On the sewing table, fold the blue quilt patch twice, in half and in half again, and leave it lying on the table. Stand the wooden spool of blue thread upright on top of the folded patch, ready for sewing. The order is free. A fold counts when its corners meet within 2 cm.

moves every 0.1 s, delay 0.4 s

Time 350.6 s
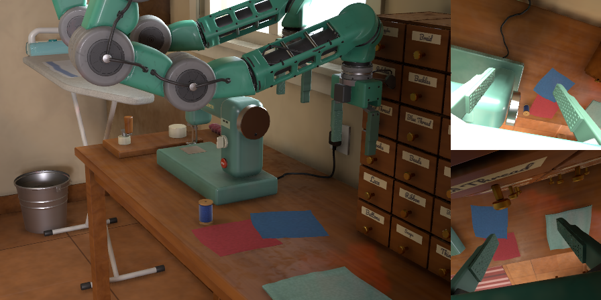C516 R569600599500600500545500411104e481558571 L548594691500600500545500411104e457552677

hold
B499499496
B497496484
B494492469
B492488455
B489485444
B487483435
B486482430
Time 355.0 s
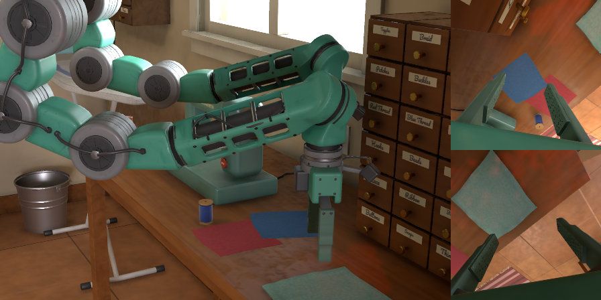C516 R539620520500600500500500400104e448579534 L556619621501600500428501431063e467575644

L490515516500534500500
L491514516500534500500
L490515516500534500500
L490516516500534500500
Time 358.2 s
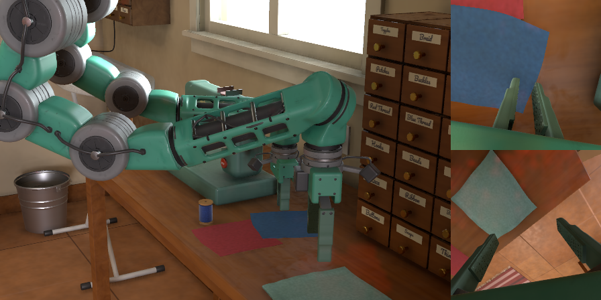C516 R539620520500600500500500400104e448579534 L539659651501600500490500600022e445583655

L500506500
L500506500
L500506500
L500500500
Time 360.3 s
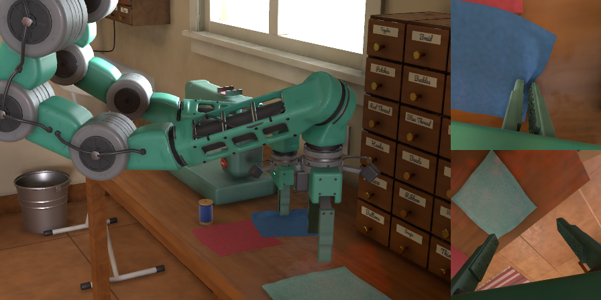C516 R539620520500600500500500400104e448579534 L540664652501600500489500599010e446584655

hold
hold
hold
L498499500505500501500
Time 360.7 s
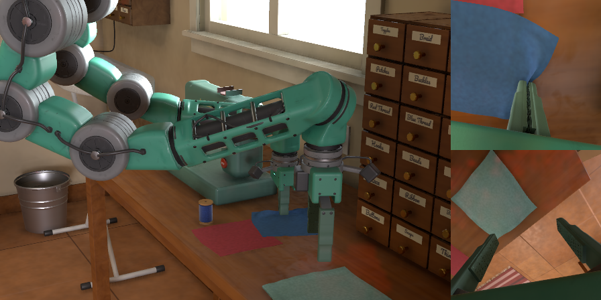C516 R539620520500600500500500400104e448579534 L539664651501600500489500599002e446584655

L498495501510501502500
L500490500515501502500
L501488499517500502500
L501488497518500503500
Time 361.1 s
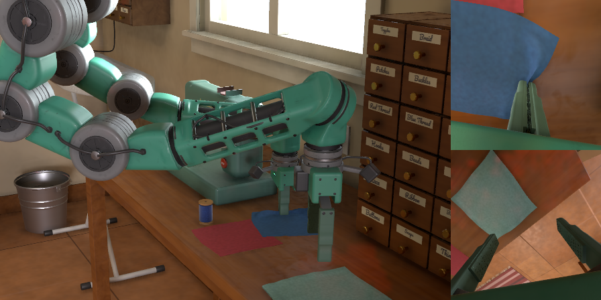C516 R539620520500600500500500400104e448579534 L540664651500600500489500599001e446584655

L500489496518500503500
L500490495518500502500
L500491494518500502500
L501491493518500503500
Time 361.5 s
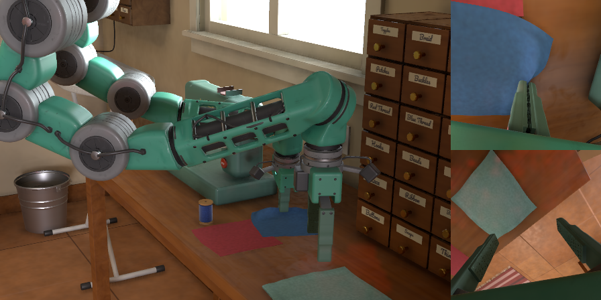C516 R539620520500600500500500400104e448579534 L539661652498598519490481598001e448583652

L502490492518500503500
L502491490518500503500
L501492488517500502500
L502493479512500501500
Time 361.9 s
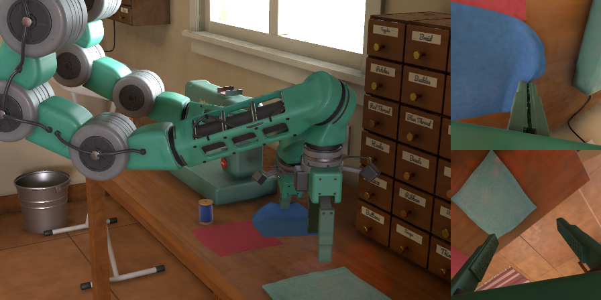C516 R539620520500600500500500400104e448579534 L539656650496590544491456589001e453581648

Re500499500 L504494470507500501500e518495480
L505500464
L505509463
L503515472
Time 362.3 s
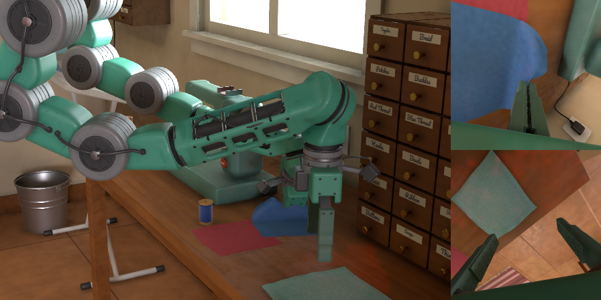C516 R539620520500600500500500400104e448579534 L540653645493575566493434575001e461578640

L502518483
L501513493
hold
hold
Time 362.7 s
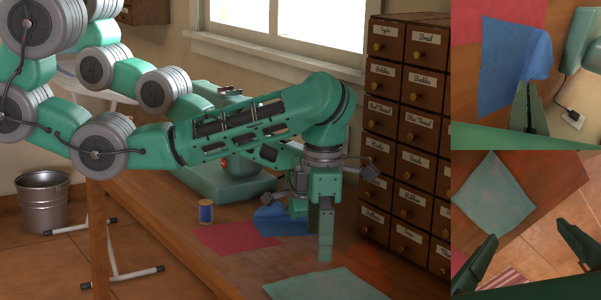C516 R539620520500600500500500400104e448579534 L541652633493571571493429570001e469575631

hold
Le499507500
hold
hold
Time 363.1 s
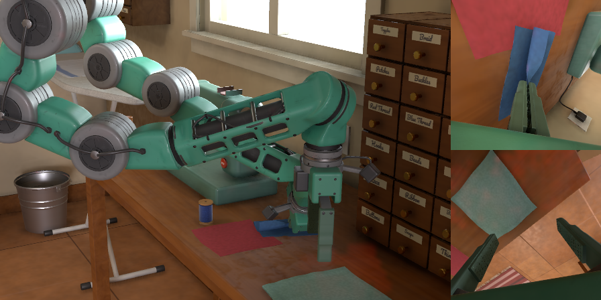C516 R539620520500600500500500400104e448579534 L542658627493571570493429571001e472576627

hold
hold
hold
L500500500500500500514
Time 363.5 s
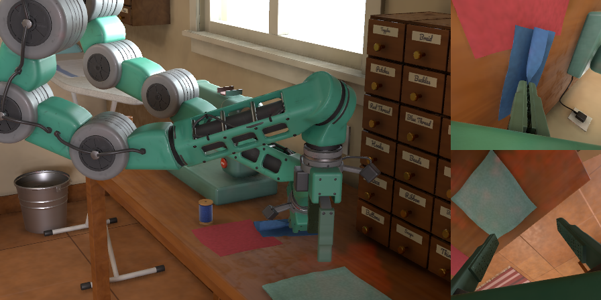C516 R539620520500600500500500400104e448579534 L542658627493571570493430571001e471577628

hold
hold
hold
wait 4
L500499497
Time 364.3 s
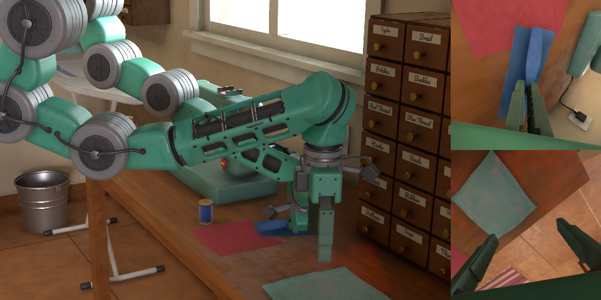C516 R539620520500600500500500400104e448579534 L542658627493571570493430571011e471577628

L501498491
L502497485
L503497481
Re500499500 L502492484498496496516e501501495
L502485492494489489500e489509509
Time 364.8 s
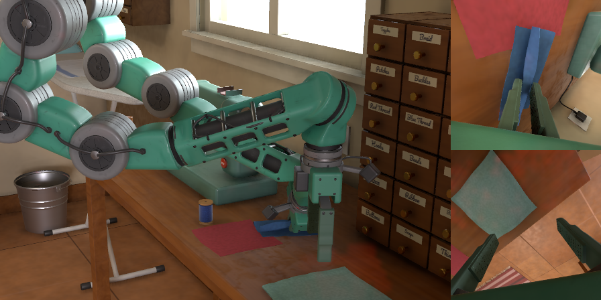C516 R539620520500600500500500400104e448579534 L542658627493571570493430571016e472576628

L502483501491482484500e482513518
L503486505489478481500
L505490504488476481500
L505493504488475482500
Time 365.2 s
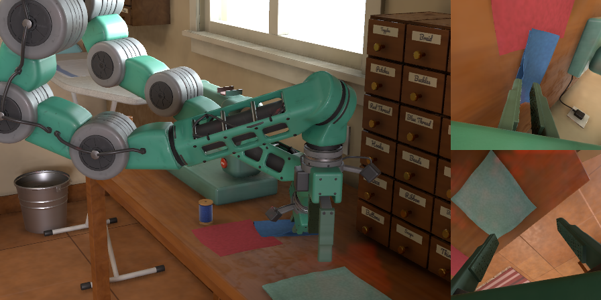C516 R539620520500600500500500400104e448579534 L543654619493573568487432572015e474575624

L506494505487474483500
L507496506487473485500
L508497507487472487500
L508497507487471488500
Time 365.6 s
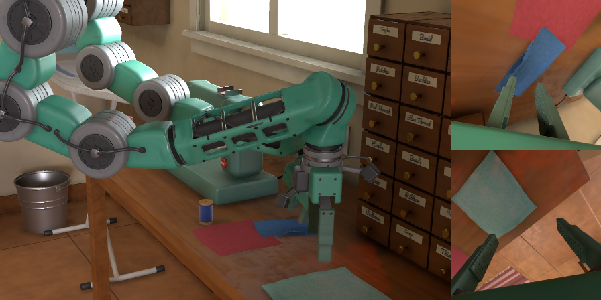C516 R539620520500600500500500400104e448578534 L544649621494585552448453571032e466581632

L509498508486471489500
L509500510486471491500
L511503511486471493500
L513506512486470494500
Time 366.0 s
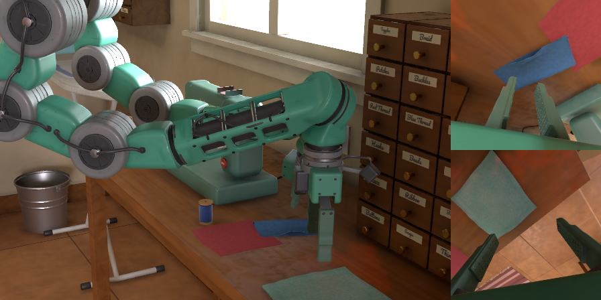C516 R539620520500600500500500400104e448578534 L547647623496594533416480550032e463586639

L512513512488475496500
L508523509492483498500
L504522505496491499500
L501512501498497499500
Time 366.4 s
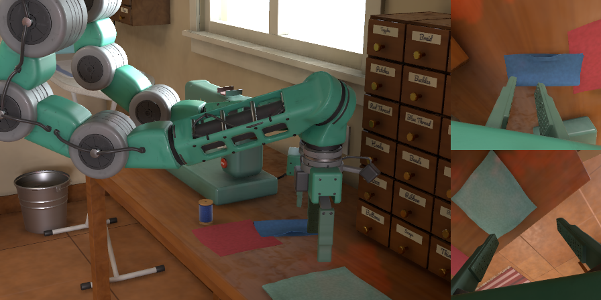C516 R539620520500600500500500400104e448578534 L552648627499599511401497511032e462589645

L501502500
hold
hold
L500501500
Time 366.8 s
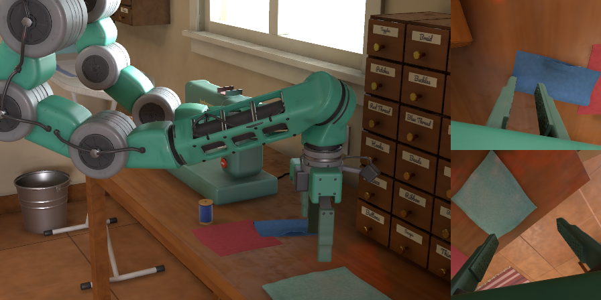C516 R539620520500600500500500400104e448578534 L555656630499600501401499489032e462592648

L500502499
L500504498500499500500
L500505497
L501505498
L501505498
